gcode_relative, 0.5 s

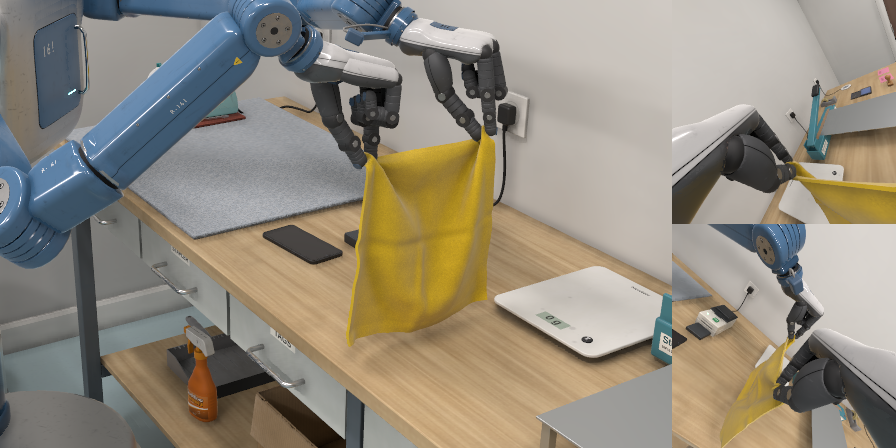R 819 -351 333, 20 9 -98, 64 74 20, 0, tips 20 55 177, 23 77 179, 9 64 89, -14 61 79, -31 59 72. L 981 -182 334, 41 -11 -91, -90 9 -42, 0, tips 22 -51 177, 24 -73 178, 9 -64 89, -14 -61 80, -31 -59 72. Camera 1087 -1848 861, -19 90 -39, 98 21 2

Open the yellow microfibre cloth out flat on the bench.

T1 G91 G1 X-39.7 Y39.6 Z-2.2 A22.5 B10.6 C6.5 S0.0
T2 G91 G1 X-42.8 Y38.2 Z-2.7 A19.7 B5.9 C0.5 S0.0
T2 M100 (thumb) 0.3 -1.1 -0.6
T2 M100 (index) 0.3 1.1 -1.3
